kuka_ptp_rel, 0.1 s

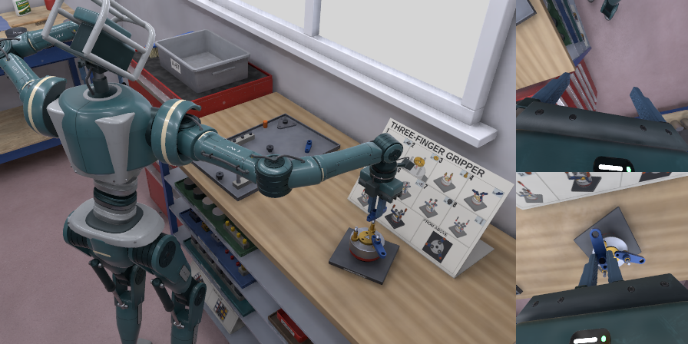R joints 88 112 -86 65 -90 93 -17, 139 -756 150, 0 0 -100, -50 -86 0, 17. L joints 118 64 -88 124 -65 104 -91, 331 248 287, 0 0 -100, -42 91 0, 110. Torso joints 465. Base. Camera -896 -809 1023, 75 29 -60, 36 -93 -1

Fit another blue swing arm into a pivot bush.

R: PTP_REL {A1 0.02, A2 0.04, A3 -0.51, A4 0.03, A5 0.20, A6 -0.45, A7 -0.01}
R: GRIP(0.0)
